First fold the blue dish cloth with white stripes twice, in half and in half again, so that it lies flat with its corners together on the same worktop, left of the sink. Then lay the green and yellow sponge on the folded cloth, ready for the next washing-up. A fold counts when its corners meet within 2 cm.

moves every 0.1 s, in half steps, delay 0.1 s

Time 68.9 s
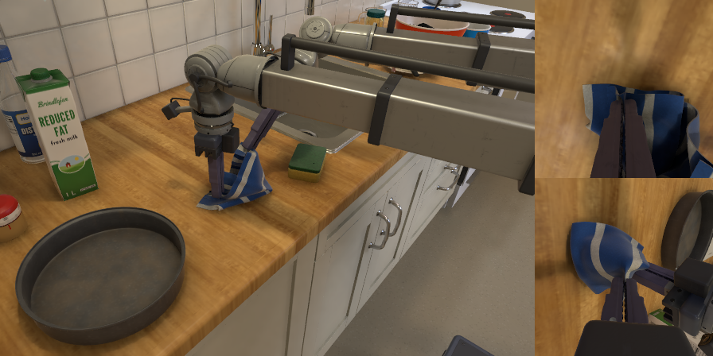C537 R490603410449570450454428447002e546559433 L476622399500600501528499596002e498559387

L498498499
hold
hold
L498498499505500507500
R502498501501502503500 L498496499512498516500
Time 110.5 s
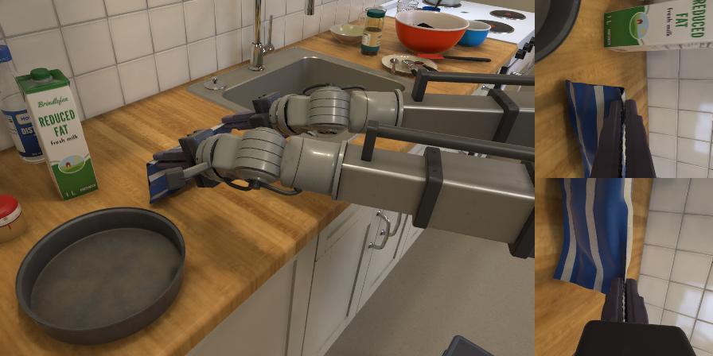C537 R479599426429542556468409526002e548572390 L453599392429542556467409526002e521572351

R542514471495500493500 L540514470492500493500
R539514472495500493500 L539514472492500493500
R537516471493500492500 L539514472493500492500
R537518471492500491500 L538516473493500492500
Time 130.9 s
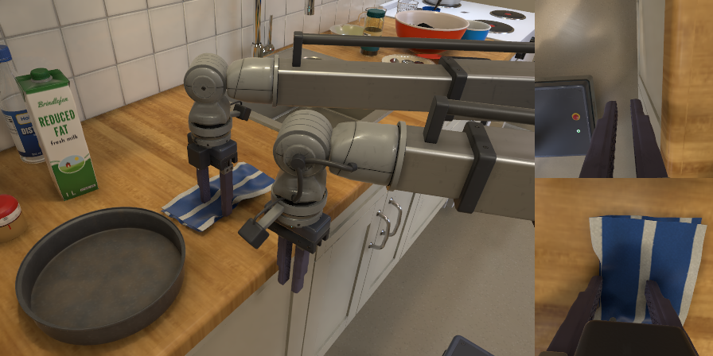C537 R476623390500600499424501565046e501560390 L508623346500600500422500562013e533560341

R498488503e502490501 L499488502e500490500
R500478504e502478501 L499476502e500478500
R501472503e502474501 L502472501e500474500
R503478502e503482499 L503478499e500482500
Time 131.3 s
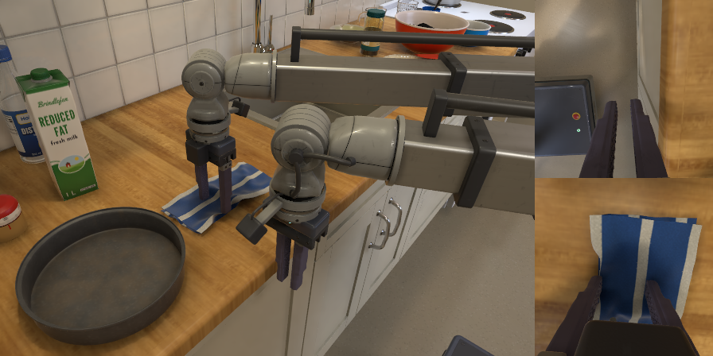C537 R476620391500600499424501565046e501557390 L508620347500600500422500562013e533557341

R502490501
hold
hold
R503498504501518503506
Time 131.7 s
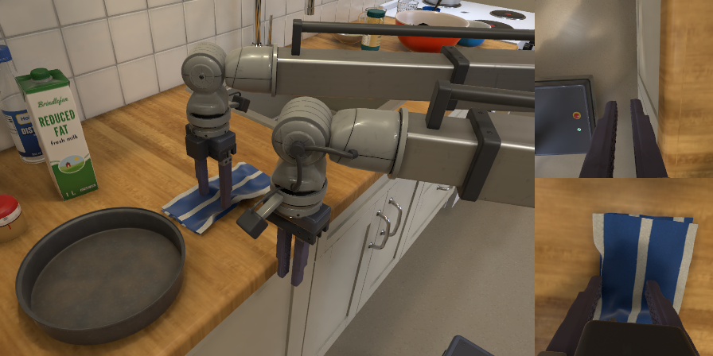C537 R476619391500600499424501565046e501556390 L508619346500600500422500562013e533556341

R505498507501536503500
R505498512500554500500
R506498515498564499500
R506498515500570500500
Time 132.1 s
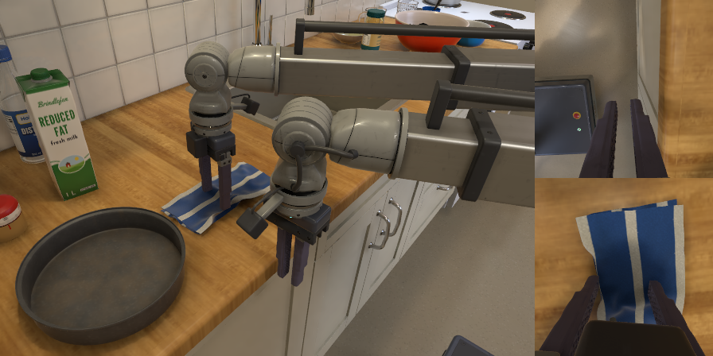C537 R476619393500600499450500586052e502556392 L508619346500600500422500562013e533556341

R506498515500572500500
R506498515500572500500
R506498515500572500500
R507498513500572500500
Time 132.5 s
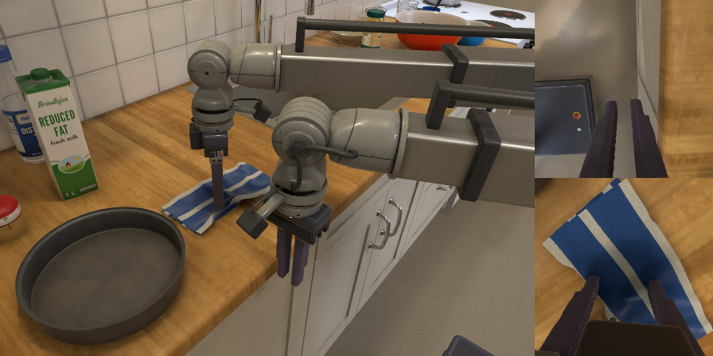C537 R477619395499600500491500600052e502556394 L508619346500600500422500562013e533556341

R507498513500572500500
R507498516500572500500
R505498516500570500500
R506498515500560500500
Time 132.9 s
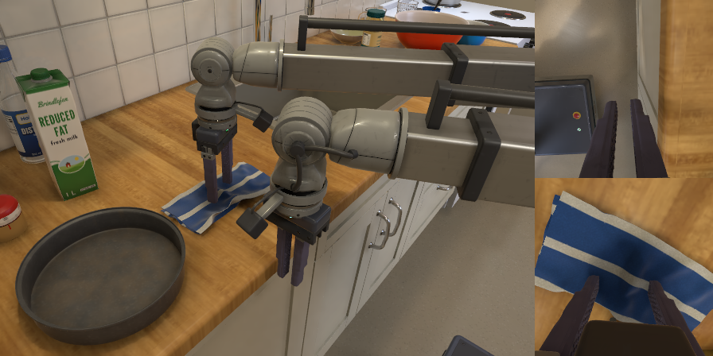C537 R478619398499600500540500592052e503556396 L508619346500600500422500562013e533556341

R503498511499546502500
R503498506499528502500
hold
hold
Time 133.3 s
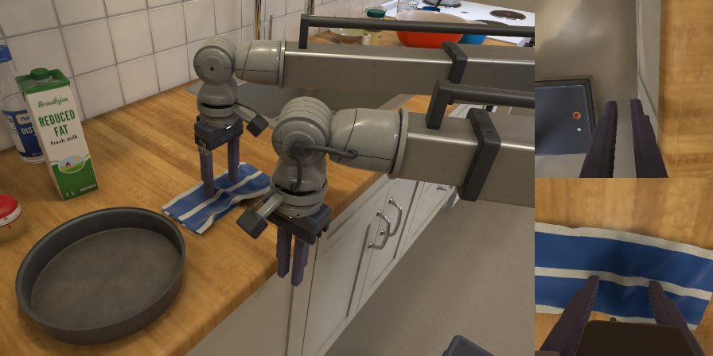C537 R478619400499600500564501577052e504556398 L508619346500600500422500562013e533556341

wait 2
L502498501
R502500501 L502500501
R502502501 L502502501
R502504501 L502504501
R502506501 L502506501
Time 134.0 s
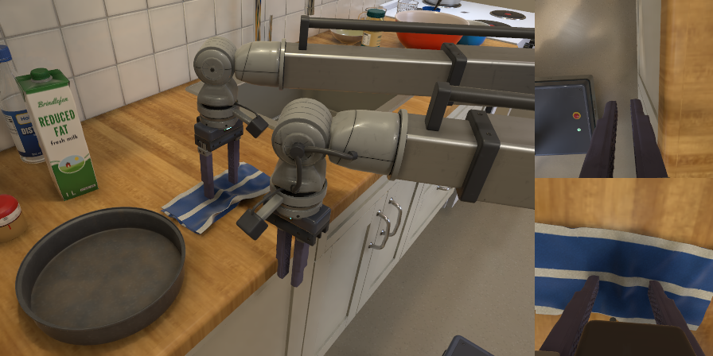C537 R478620400499600500564501577052e504557398 L508619346500600500422500562013e533557341

R502506501 L502506501
R502506501 L502506501
R502506501 L502506501
R502508501 L502508501
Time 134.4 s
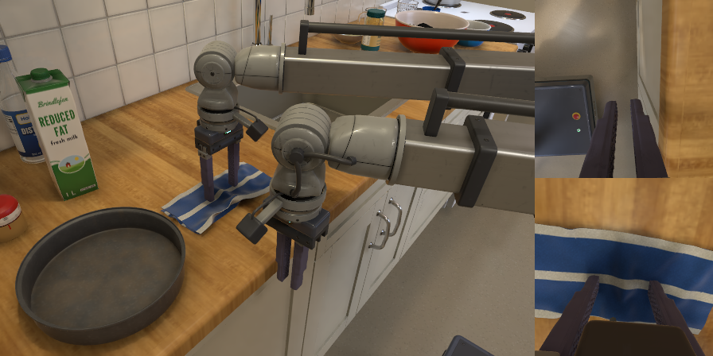C537 R478621400499600500564501577052e504558398 L508621346500600500422500562013e533558341

R503508499 L502508501
R503508499 L502508501
R502508501 L502508501
R502498501e500500500 L502498501e500500500
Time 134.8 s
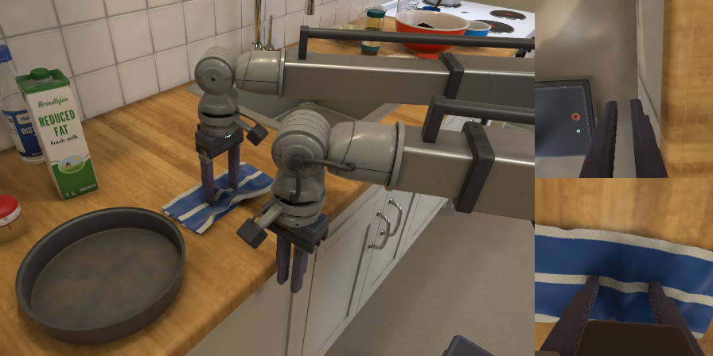C537 R478623400499600501564500577052e503560397 L508623346500600501422500562013e533560341

hold
R496498503500500500500 L496496503
hold
hold
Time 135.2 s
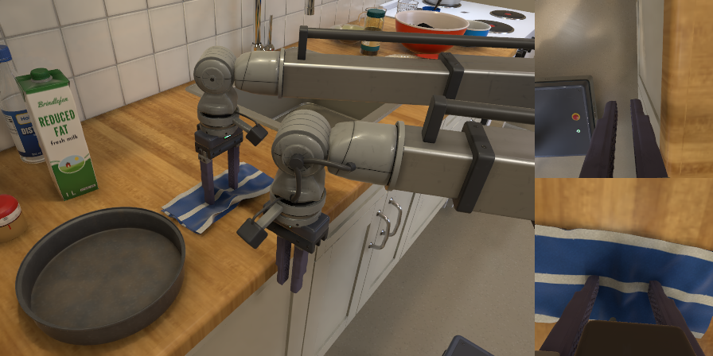C537 R478623400499600501564500577052e503560397 L508623346500600500422500562013e533560341

R501498503500500500490
R501498503500500500490
R501498503500500500490
hold
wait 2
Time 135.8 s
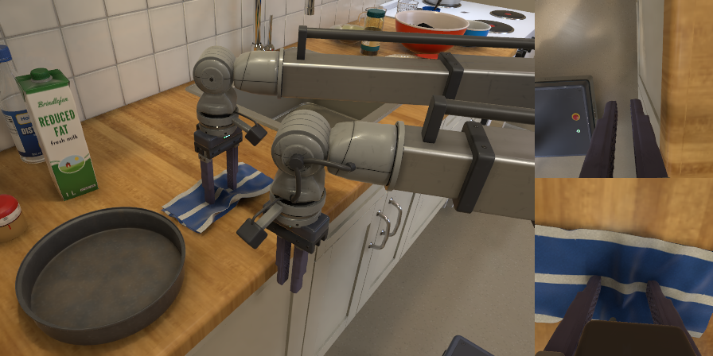C537 R478623400499600501564500577043e503560397 L508623346500600500422500562013e533560341

R500498500500500500493
hold
hold
R501498503500500500490
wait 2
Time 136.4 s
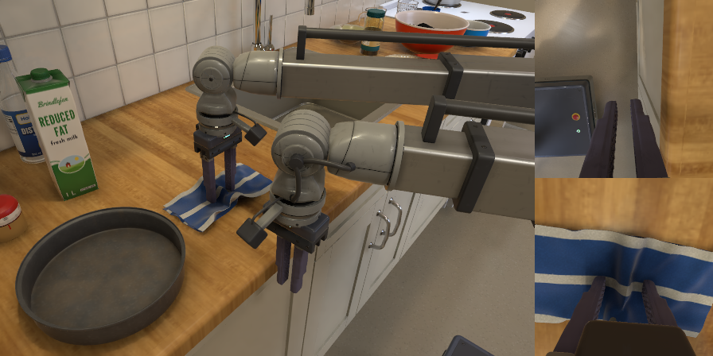C537 R477623400499600501564500577033e503560397 L508623346500600500422500562013e533560341

R502498501500500500495
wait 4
L502498501
R502500501 L502500501
hold
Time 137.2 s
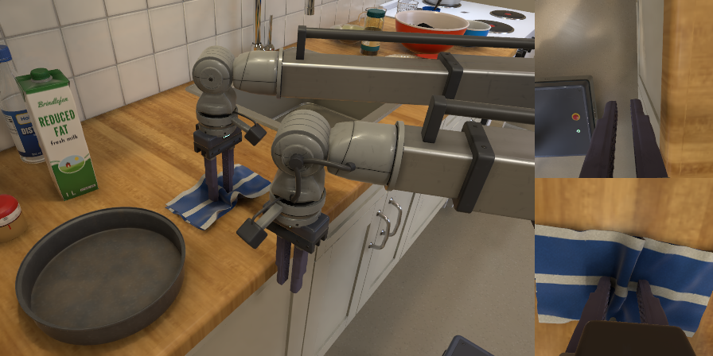C537 R477623400499600501564500577028e503560397 L508623346500600500422500562013e533560341

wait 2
R502498501500500500492
hold
R502498501500500500492
hold
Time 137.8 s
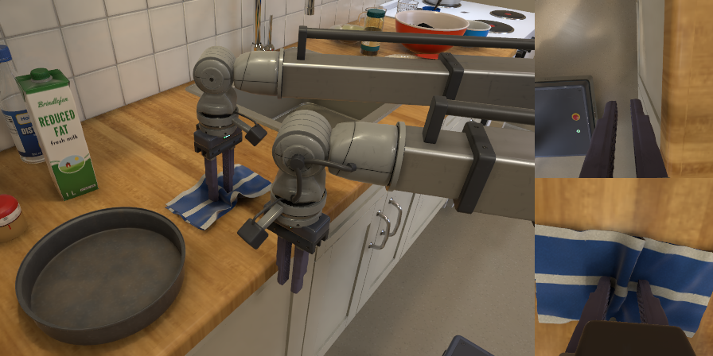C537 R478623400499600501564500577024e503560397 L508623346500600500422500562013e533560341

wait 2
R499498502500500500494
hold
R499498502500500500490
R498498503
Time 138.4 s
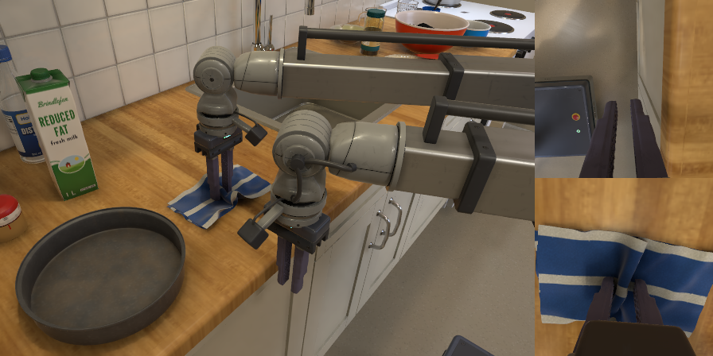C537 R478623400499600501564500577017e503560397 L508623346500600500422500562013e533560341

R498498503500500500494
R497498505
hold
hold
R499500502
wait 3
R500500500
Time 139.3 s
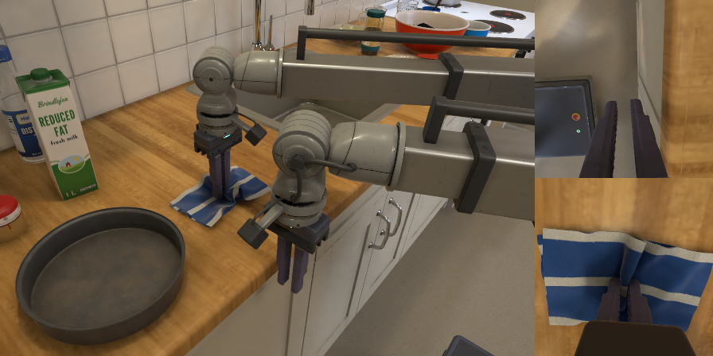C537 R478623400499600501564500577007e503560398 L508623346500600500422500562013e533560341

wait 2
R500498500492500507500
R500498500483500513500
R498494499477500521500
R497488498473500524500
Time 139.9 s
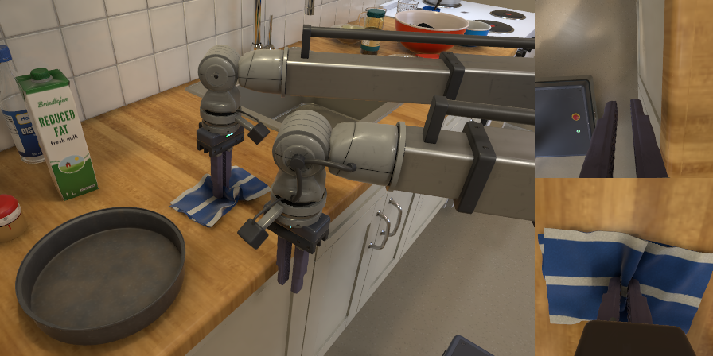C537 R478622400493600494564509576007e508560402 L508623346500600500422500562013e533560341

R495480493468500528500
R494472490468500528500
R494464490468500528500
R491458488468500528500
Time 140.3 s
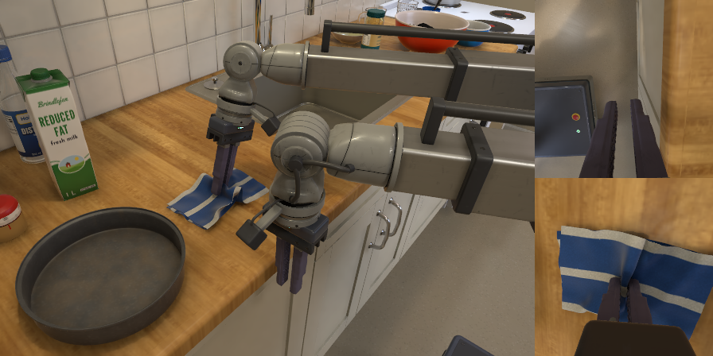C537 R476619398476594474560535572007e517560411 L508623346500600500422500562013e533560341

R488454489468500528500
R487448486468498528500
R486442485468498528500
R483438481468500528500
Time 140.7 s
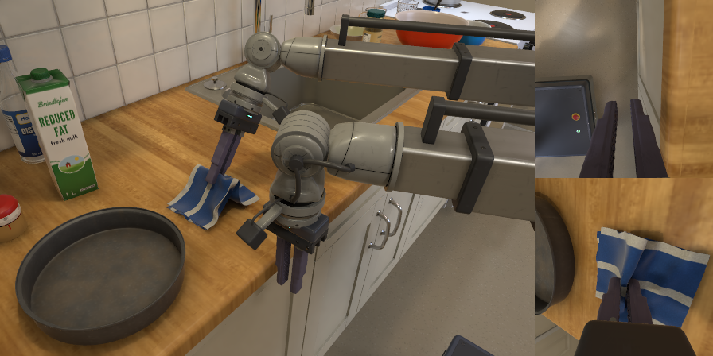C537 R474612396462582457552557563007e523560417 L508623346500600500422500562013e533560341

R481436480469500526500
R483430481469500526500
R483428481469500526500
R485426478470500524500
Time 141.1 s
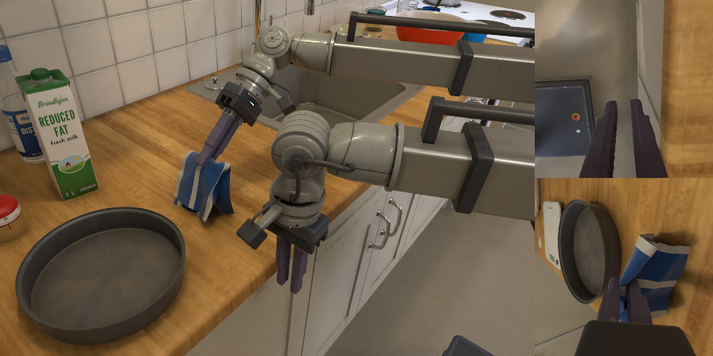C537 R470598392447560440538580547007e528560424 L508623346500600500422500562013e533560341

R486436480477500521500
R490448485481500517500
R495468493490500510500
hold
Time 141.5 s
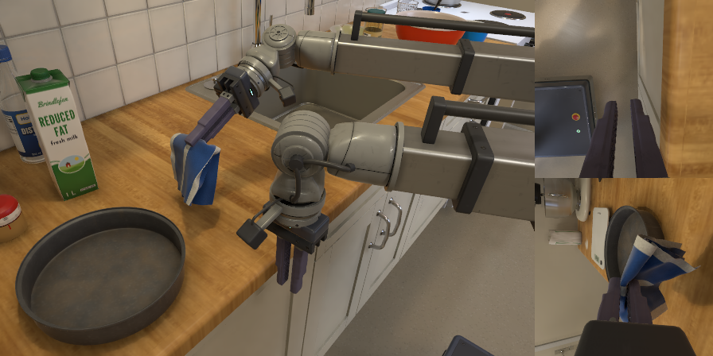C537 R467587388441542432526591533007e529560424 L508623346500600500422500562013e533560341

hold
hold
hold
hold
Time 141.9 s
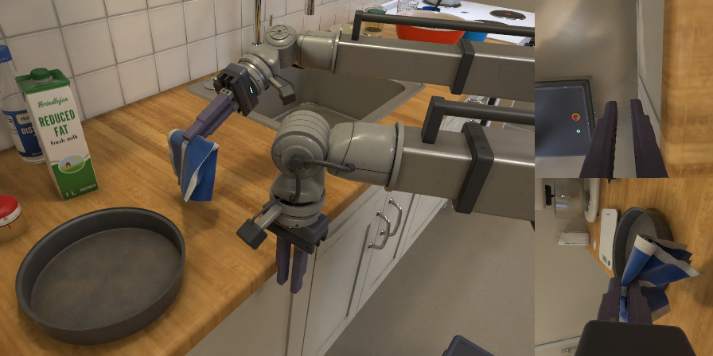C537 R467586388440541431526591532007e529560424 L508623346500600500422500562013e533560341

hold
hold
hold
hold
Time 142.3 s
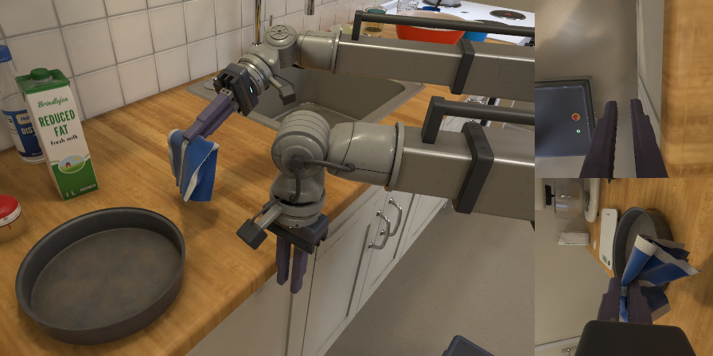C537 R467586388440541431526591532007e529560424 L508623346500600500422500562013e533560341

hold
hold
hold
hold
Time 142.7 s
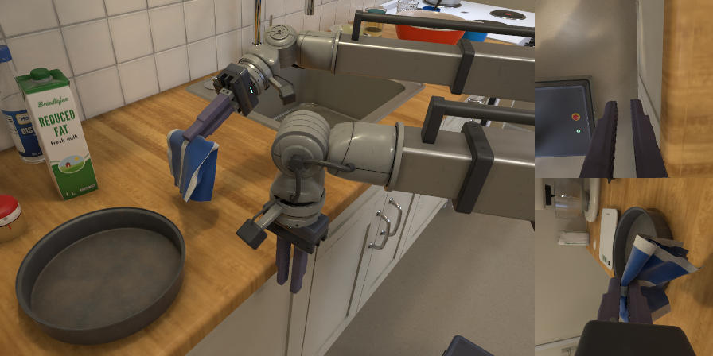C537 R467586388440541431526591532007e529560424 L508623346500600500422500562013e533560341

hold
R502504501e497506501 L502504501e500506500
R502518501e497522501 L502518501e500522500
R502536501e498536499 L502536501e500536500
R502546501e498546499 L502548501e500546500
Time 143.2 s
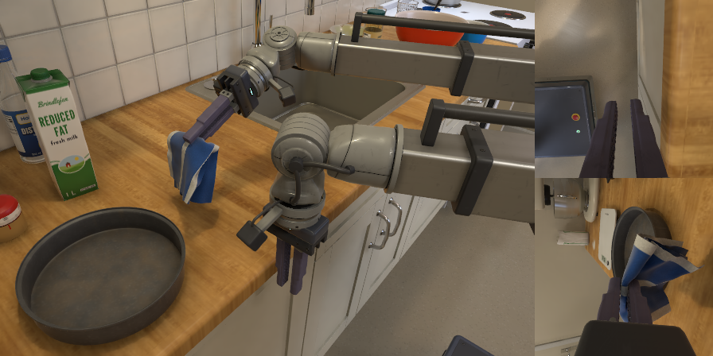C537 R467589388440541431526591533007e529564424 L508625346500600500422500562013e533564341

R502546501e498548499 L502548501e500548500
R502536501e500540500 L502538501e500540500
R502518501
hold
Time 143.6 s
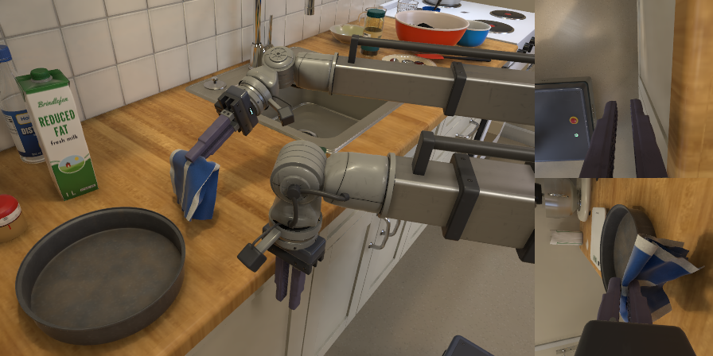C537 R467597388440541431526591532007e529571424 L508634347500600500422500562013e533571341

hold
hold
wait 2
R506504506501500498500
R512510511503500495500
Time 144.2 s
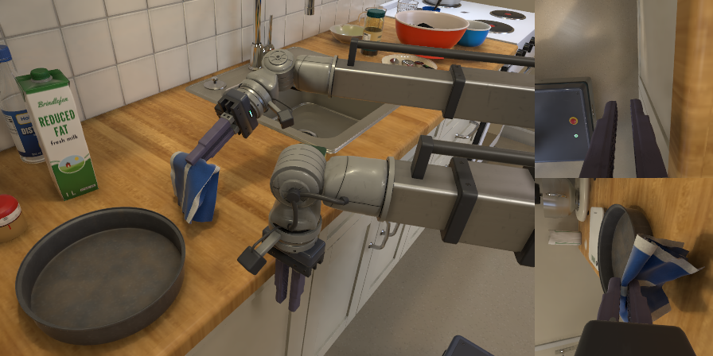C537 R467598388440542431526591533007e529571424 L508634347500600500422500562013e533571341

R520514521506498494500
R525514528506498494500
R528512532505500496500
R529512530505500496500
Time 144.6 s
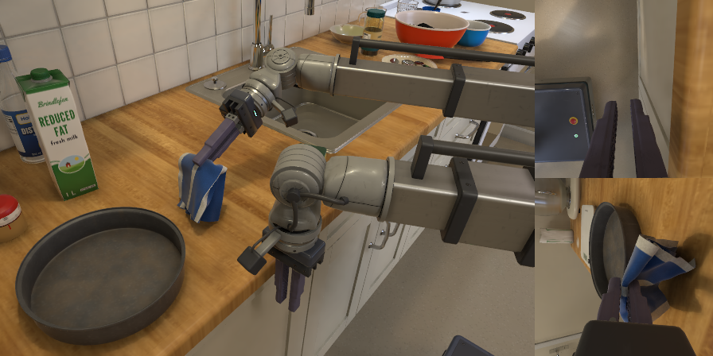C537 R471601392443546432529589536007e531571428 L508634347500600500422500562013e533571341

R529512530506500497500
R528512532506500497500
R528512532506500494500
R527512529506500494500
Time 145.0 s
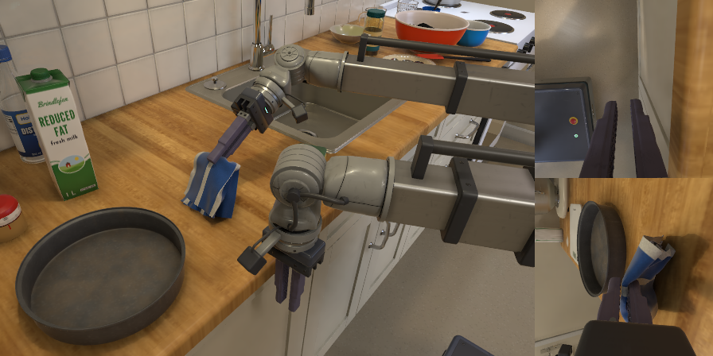C537 R475603398444550434531586539007e535571431 L508634347500600500422500562013e533571341

R527516529508500493500
R526522526509500492500
R524526527510500490500
R520526525513500489500
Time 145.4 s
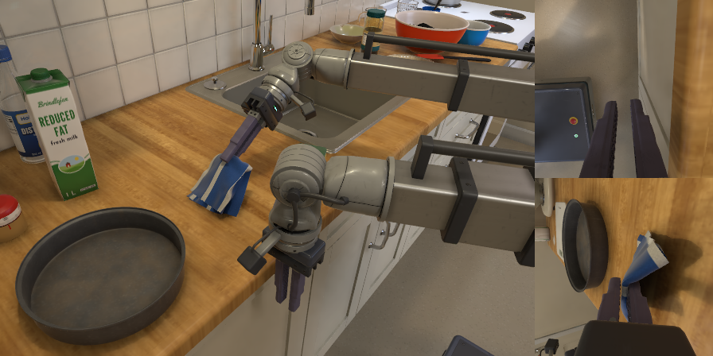C537 R481608404447557438536582544007e538571435 L508634347500600500422500562013e533571341

R513518517
hold
hold
hold
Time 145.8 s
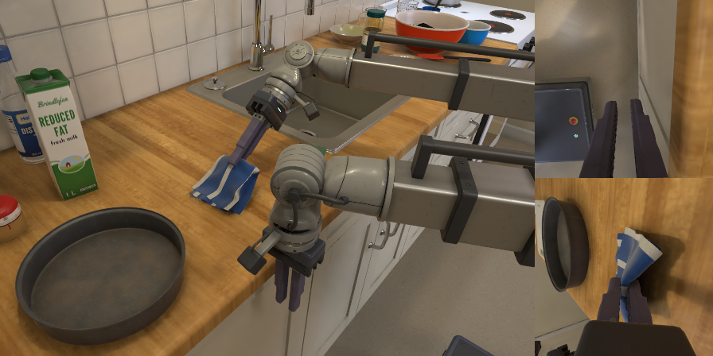C537 R483611407449562441540578548007e539571436 L508634347500600500422500562013e533571341

R501498498500500500500
hold
R501498498
R501498498
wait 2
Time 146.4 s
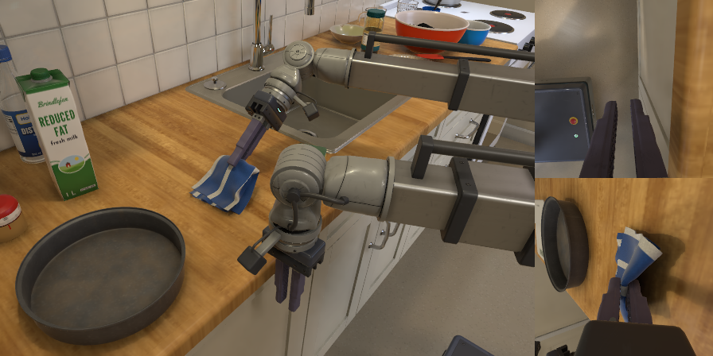C537 R483611406449563441540578548007e539571435 L508634347500600500422500562013e533571341

hold
R514512512506500494500
R524526523512500491500
R527532529517500487500
R525532525517500487500
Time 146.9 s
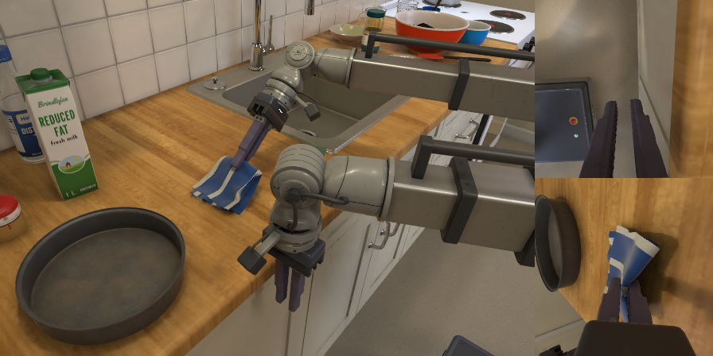C537 R486614409452568444543574553007e539571436 L508634347500600500422500562013e533571341

R520528521514500487500
R516522516510500490500
R510512510506500494500
R505504503504500497500
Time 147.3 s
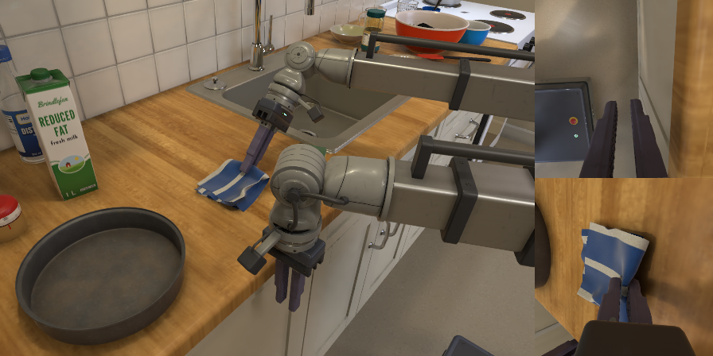C537 R489619413458576451549565559007e539571435 L508634347500600500422500562013e533571341

hold
hold
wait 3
R501498503
hold
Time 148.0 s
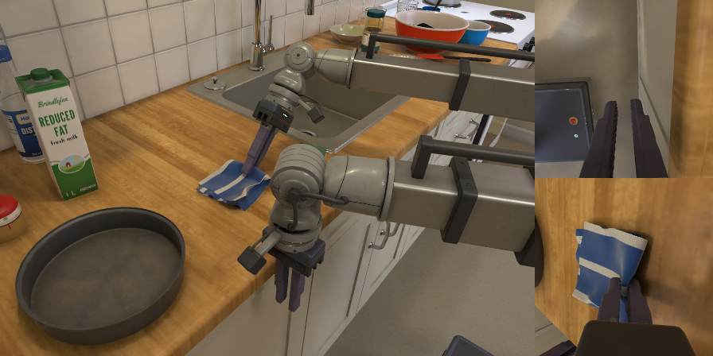C537 R489620413458577452549564559007e539571435 L508634347500600500422500562013e533571341

hold
hold
R502498501500500500507
hold
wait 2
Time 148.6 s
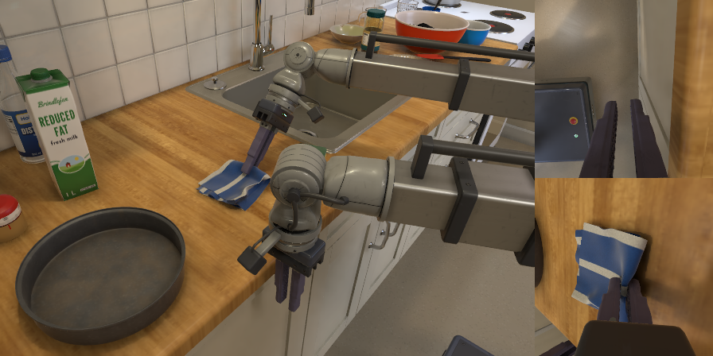C537 R489620414459577452549564560007e539571435 L508634347500600500422500562013e533571341

R503496502
R512496511
R521498523
R526498531
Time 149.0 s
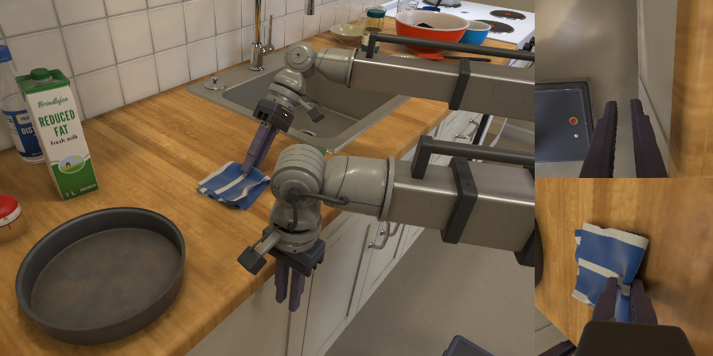C537 R491620415458577452549564559014e541571437 L508634347500600500422500562013e533571341

R526498531
R517498519
R508498507
hold
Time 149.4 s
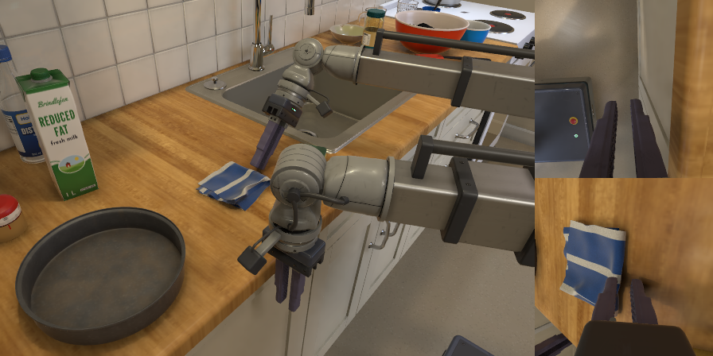C537 R494620420458577452549564560014e544571440 L508634347500600500422500562013e533571341

hold
R502494501 L500494500
R502482501e502484501 L500482500e500484500
R502464501e502468501 L502464501e500468500
R502446501e503456504 L503448499e500456500
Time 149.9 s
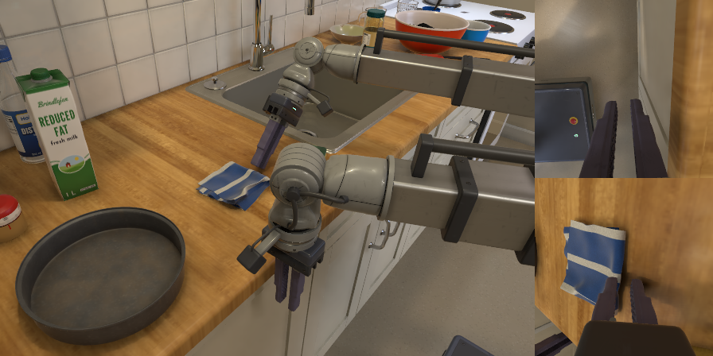C537 R494618420458577452549564560014e544568441 L508632347500600500422500562013e533568341

R502438501e504452505 L503438499e500452500
R502436501500500500500e506452506 L502436501e500452500
R502440501e503452502 L502438501e500452500
R502444501e502452501 L502440501e500452500
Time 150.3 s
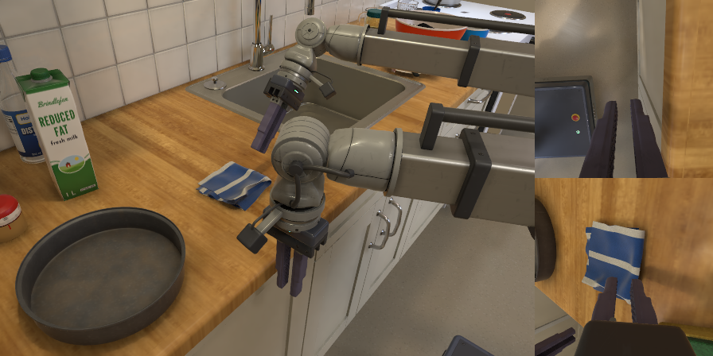C537 R495609420458576451548565559014e544561441 L508624346500600500422500562013e533561341

R501454498e496452495 L500450500e500452500
R501472498e496468495 L500466500e500468500
hold
hold
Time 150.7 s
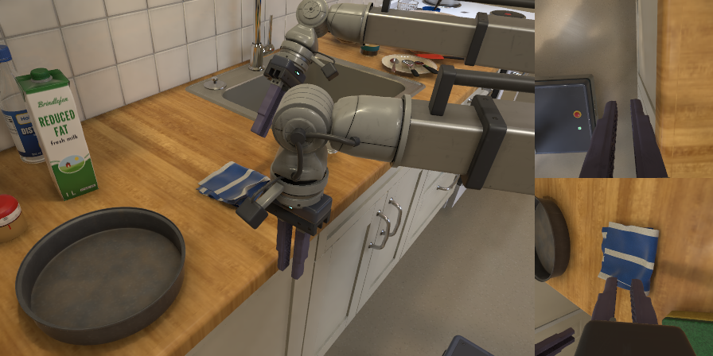C537 R495600420458577451549564559014e544552441 L508614347500600500422500562013e532552341

R502498501
hold
hold
R493510496506500494514
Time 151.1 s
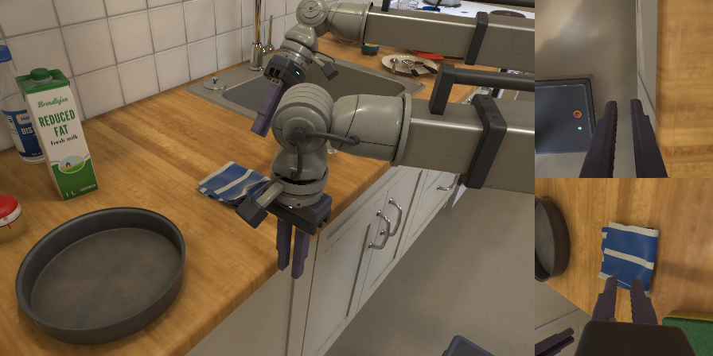C537 R495600420458577451549564559014e544552441 L508615346500600500422500562013e533552341

R483522490514500487500
R472534484521500482500
R467538481526502478500
R465538480528502475500
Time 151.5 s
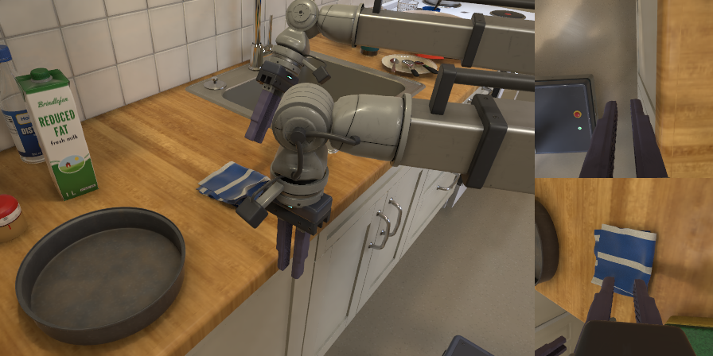C537 R491605418466585460554553565028e534552433 L508615346500600500422500562013e533552341

R463534479529502473500
R461528480529500473500
R462522481528500475500
R463516479530500476500
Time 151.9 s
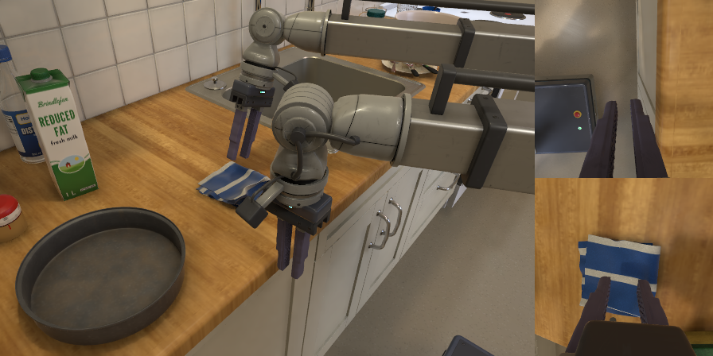C537 R484612414480595476562531572028e521552423 L508615346500600500422500562013e533552341

R465512480530502476500
R470506483525502480500
R476500489519500483500
R490498494510500490500
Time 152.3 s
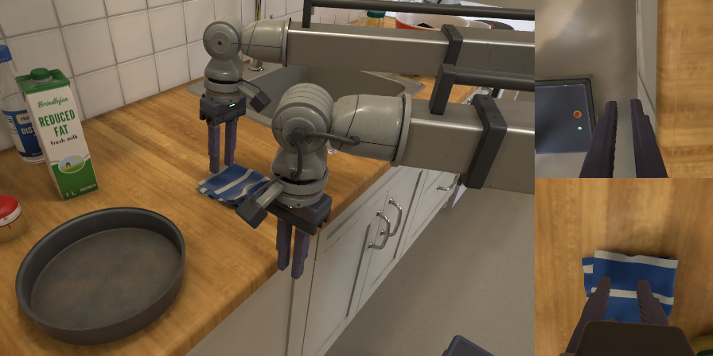C537 R476615410496600495565506575028e504552409 L508615346500600500422500562013e533552341

hold
hold
hold
hold
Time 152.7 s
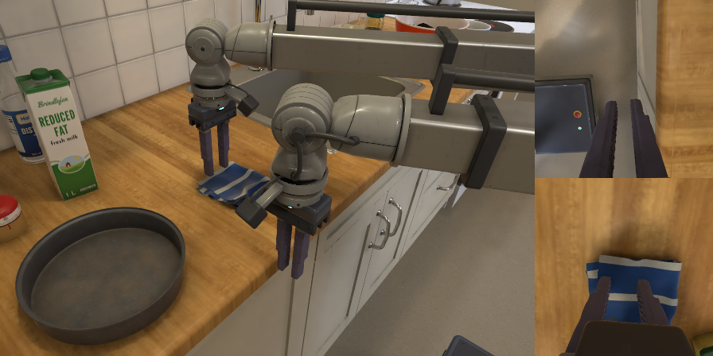C537 R475615409500600500566500576028e500552406 L508615346500600500422500562013e533552341

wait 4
R502498501
L502500501
R502500501
R502502501 L502502501
R502504501 L502504501
R502504501 L502504501
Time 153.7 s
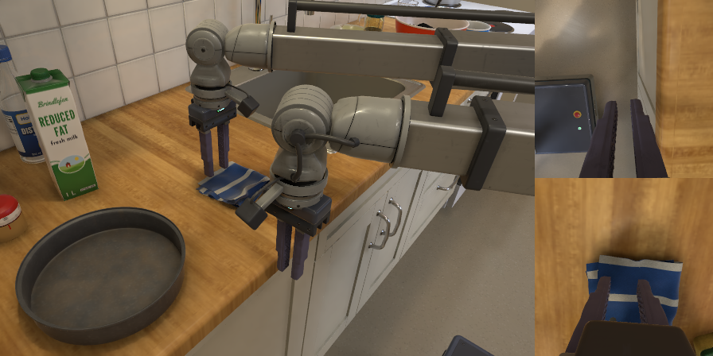C537 R475616409500600500566500576028e500553406 L508616346500600500422500562013e532553341

R502506501 L503506502
R502506501 L502506501
R503506499 L503506499
R503506499 L503506499
